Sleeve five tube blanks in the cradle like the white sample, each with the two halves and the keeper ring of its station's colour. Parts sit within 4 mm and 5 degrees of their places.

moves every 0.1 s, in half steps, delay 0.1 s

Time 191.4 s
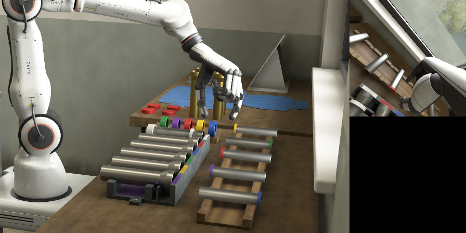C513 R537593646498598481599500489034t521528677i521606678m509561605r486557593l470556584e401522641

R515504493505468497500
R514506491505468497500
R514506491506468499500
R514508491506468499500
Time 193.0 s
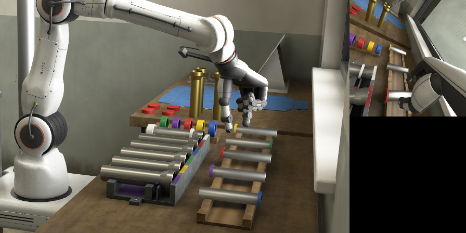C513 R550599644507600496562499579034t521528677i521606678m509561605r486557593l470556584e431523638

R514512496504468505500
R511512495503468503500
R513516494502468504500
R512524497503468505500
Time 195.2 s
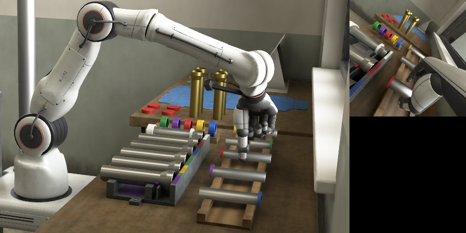C513 R555618642503600500524499597034t521528677i521606678m509561605r486557593l470556584e453532632

R497508499
R498508501
R500506500
R500504500
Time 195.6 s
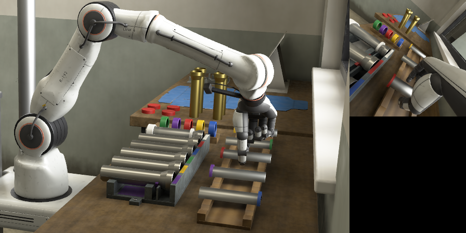C513 R555621643502600501524499597034t521528677i521606678m509561605r486557593l470556584e454532632

hold
hold
hold
Rt500506500i500494500
R498500501
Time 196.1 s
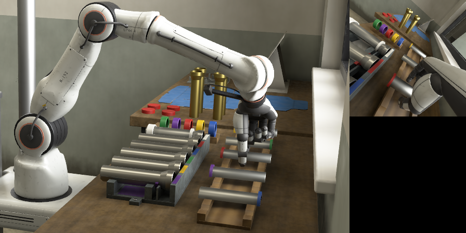C513 R556621643502600501524499597032t521529677i521604678m509561605r486557593l470556584e454532632

Rt500506500i500493500
Rt500504500i500493499
Rt500504500i500493499
Rt500499500i500494500
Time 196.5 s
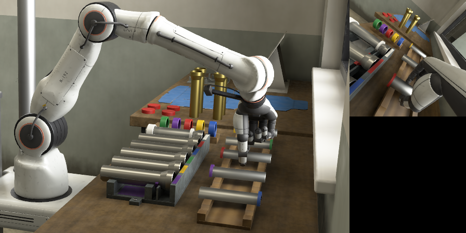C513 R556621643502600500524499597022t521535677i522596678m509561605r486557593l470556584e454532632

Rt500502499i500498499
Rt501508498i501493498m500500497r500500497l500500498
Rt501515497i501488497m500499495r500500496l501500496
Rt501515497i502487497r500500496
Rt501515497m500500495r500500496l501501496
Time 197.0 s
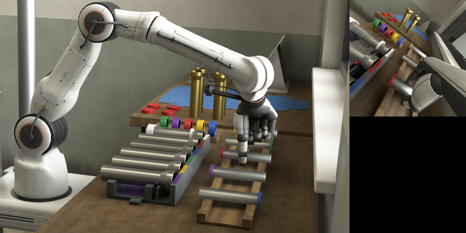C513 R556622643502600500524499597020t521536676i522594678m509561602r486557590l470556581e454532632

Ri502486497m500500495r500500496l501501496
Rm500500496r500501496
Rm500500496r500501496l500501497
Rm500500496r500501496l500501497
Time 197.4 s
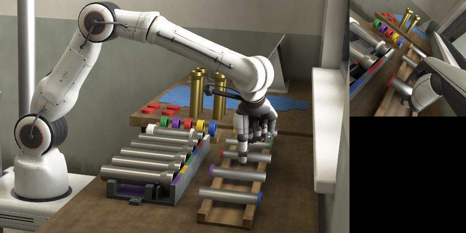C513 R556621643503600501524499597020t521536676i522594678m509561596r486558585l471557577e454532632

Rm500500496r499501496l500501497
R497496499m500501497l500501497
R497486499m500502498r499502498l499501498
R497474499
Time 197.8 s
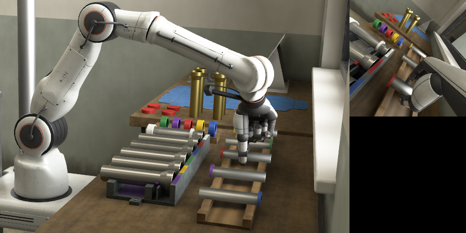C513 R556621643502600501524499597020t521536676i522594678m509562591r486559581l469559573e453532632

R497458499502502499500m500502498r500502499
R498448501500504500500
R495446503500512500500
R488452503500520500500
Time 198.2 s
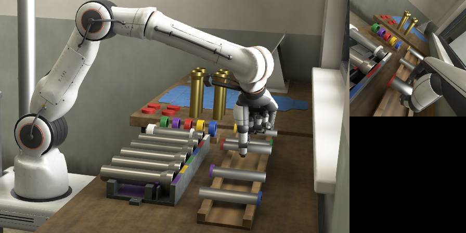C513 R556612643503600501526499596021t521536676i522594678m509564589r486561580l468559572e450530633

R485464500500526500500
R484472503500530500500
R484480503500532500500
R483484501500532500500
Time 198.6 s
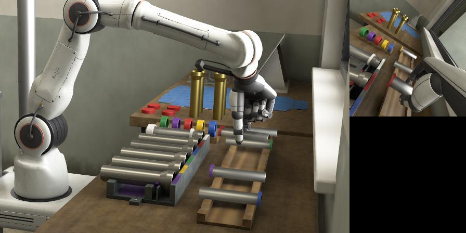C513 R553605643502600500546499589021t521536676i522594678m509564589r486561580l468559572e440526636

R483486501502530499500
R481486502501530497500
R479486503499532498500
R480486505499532498500
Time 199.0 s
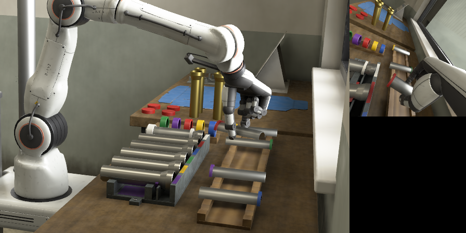C513 R549603643502600501566498575021t521536676i522594678m509564589r486561580l468559572e428522639

R482488504499530498500
R482490504497530499500
R483490506498530501500
R483488506500530500500
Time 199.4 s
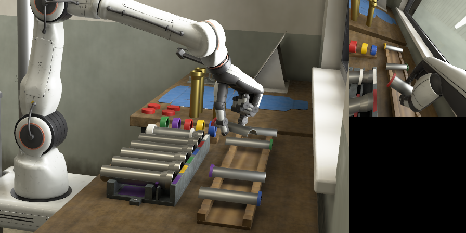C513 R546601644502600499582498557021t521536676i522594678m509564589r486561580l468559572e417521642

R482490504499530498500
R482490504499530498500
R483490506500530500500
R482490504498530501500
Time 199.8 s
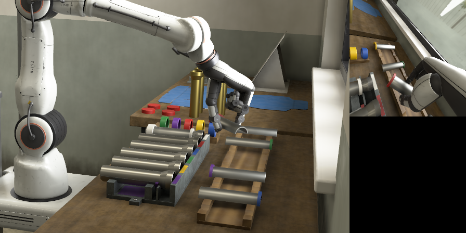C513 R542600645502600499593498536021t521536676i522594678m509564589r486561580l468559572e408521644

R484488503498530501500
R484488503500532500500
R484488503499532498500
R482492504498532501500
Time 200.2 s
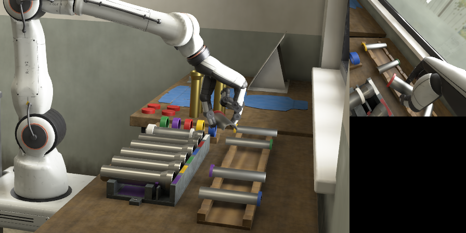C513 R539598646502600499599498513021t521536676i522594678m509564589r486561580l468559572e400522644

R480492505498532501500
R480492505500530500500
R480492505500530500500
R482494504498530501500
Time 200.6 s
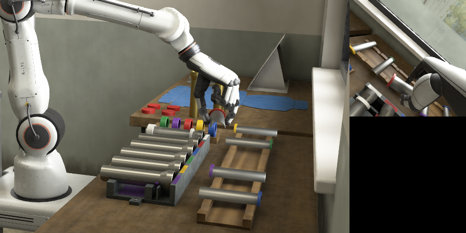C513 R535596646502600499599498489021t521536676i522594678m509564589r486561580l468559572e394523642

R480496505499532503500
R480496505499532503500
R479496503498530501500
R479498503498530501500
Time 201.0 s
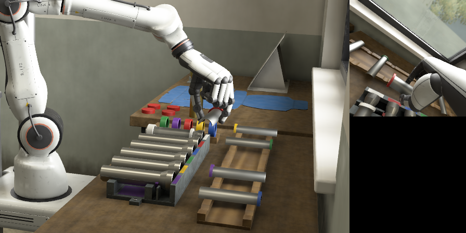C513 R530596647502600498594498465021t521536676i522594678m509564589r486561580l468559572e393523639

R478500504499532503500
R478500504499532503500
R476500505499530503500
R474500505501532502500
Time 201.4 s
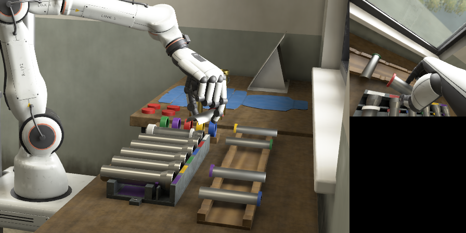C513 R525596648502600497583497444021t521536676i522594678m509564589r486561580l468559572e393523637

R476500505501532502500
R476502505500532504500
R476502505500532504500
R476502505500532504500
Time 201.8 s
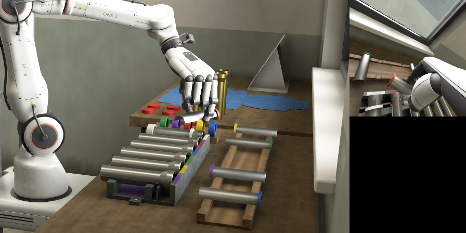C513 R520596649501600497567497426021t521536676i522594678m509564589r486561580l468559572e396523637

R475502503500532504500
R476504505500532504500
R476504505502530504500
R475504507502532504500
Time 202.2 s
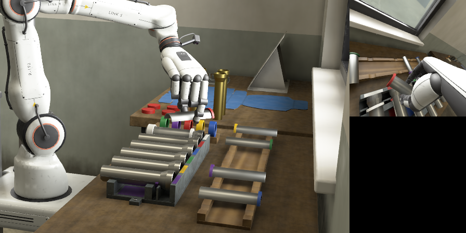C513 R514596650500600497547498412021t521536676i522594678m509564589r486561580l468559572e401522637

R475502507499532503500
R475504507499532503500
R476504505500532504500
R477502506502532504500
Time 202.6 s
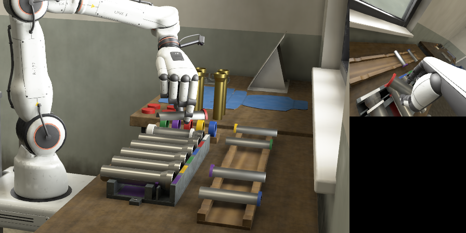C513 R509597652500600497524497403021t521536676i522594678m509564589r486561580l468559572e405521639

R477502506502532504500
R475504507502532504500
R474506505502530504500
R473508504500530504500
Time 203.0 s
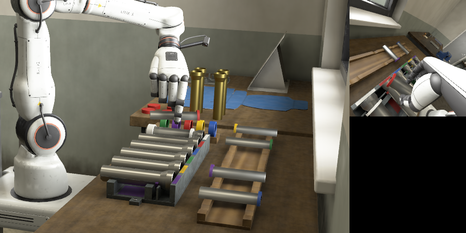C513 R504598654499600498500498400021t521536676i522594678m509564589r486561580l468559572e409521641

R477514502500530504500
R479522503502528504500
R485534500501518502500
R492540497501510502500t502514497
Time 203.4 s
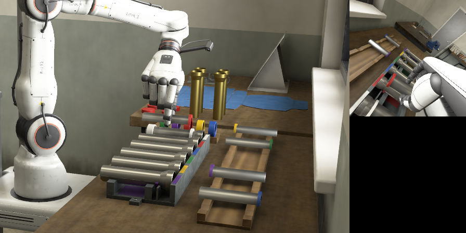C513 R499602655498600498480498402021t521536676i522594678m509564589r486561580l468559572e413521643

R495538498
R498526501
R498512501
hold
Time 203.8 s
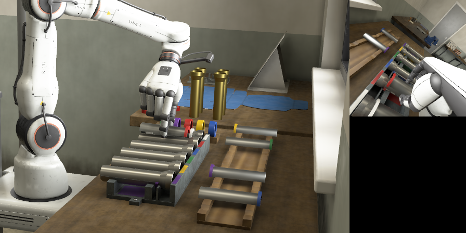C513 R498609655497600499477498403021t522536676i522594678m509564589r486561580l468559572e415521644

hold
hold
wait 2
R501498497
R502500499
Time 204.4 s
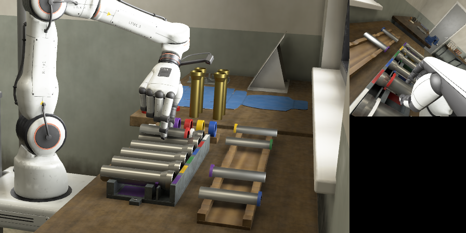C513 R498609655497600499477498403021t522536676i522594678m509564589r486561580l468559572e415521644

hold
R499498498
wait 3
R497500499
R497502499
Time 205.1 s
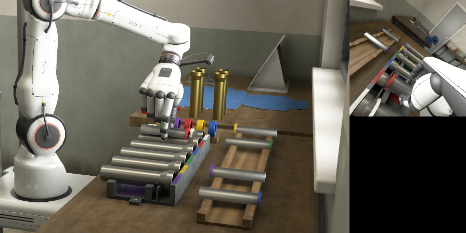C513 R499609655497600499477498403021t522536676i522594678m509564589r486561580l468559572e415521644

R497502499498498501500
R497504499
R496506500497498499500
R496508500497498499500
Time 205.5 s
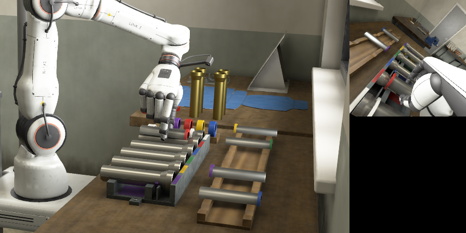C513 R498611655497600498478497403021t522536676i522594678m509564589r486561580l468559572e415521645

R497508499
R499510498
R499510498
R499506498
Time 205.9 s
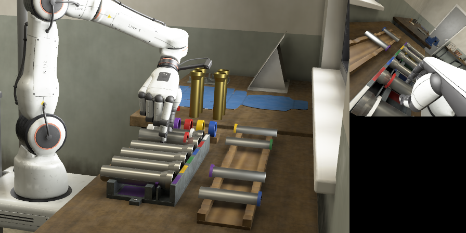C513 R498613655497600497479496402021t522536676i522594678m509564589r486561580l468559572e416521645

R498504496
R498502496
R499502498
hold
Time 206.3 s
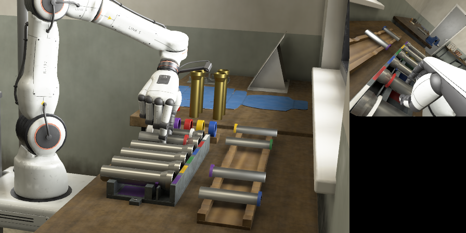C513 R498615654497600497479496402021t522536676i522594678m509564589r486561580l468559572e416521645

hold
hold
R499500498t501507499i501493499
Rt499500500i500499500
Rt500499500i500501500
